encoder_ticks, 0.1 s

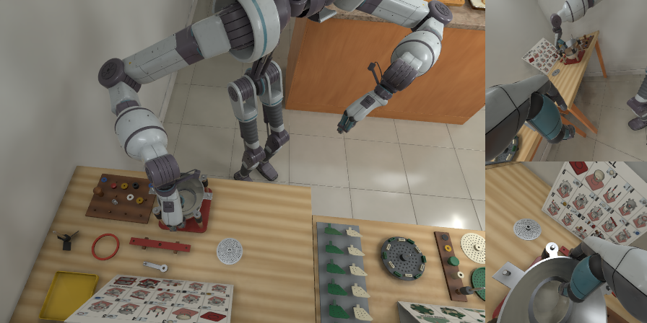R joints -42 45 53 121 53 -79 35, 261 -666 107, -24 19 -95, 72 -62 -31, 26, tips 22 35 153, 34 81 154, 9 81 154. L joints 77 52 -75 133 85 -60 -15, 414 23 225, -2 -2 -100, 2 100 -2, 23, tips 21 -28 153, 22 -88 154, 9 -54 93. Torso joints 544. Base. Camera 663 -740 1113, -37 34 -87, 63 78 3
1575,2564,2649,3428,2650,1148,2445,26,22,35,153,34,81,154,9,81,154,2919,2637,1196,3561,3015,1368,1880,23,21,-28,153,22,-88,154,9,-54,93,544,0,0,2048

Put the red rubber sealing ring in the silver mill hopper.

1574,2564,2649,3428,2650,1148,2445,29,22,33,153,34,83,154,9,82,154,2919,2637,1196,3561,3015,1368,1880,23,21,-28,153,22,-89,154,9,-54,93,544,0,0,2048
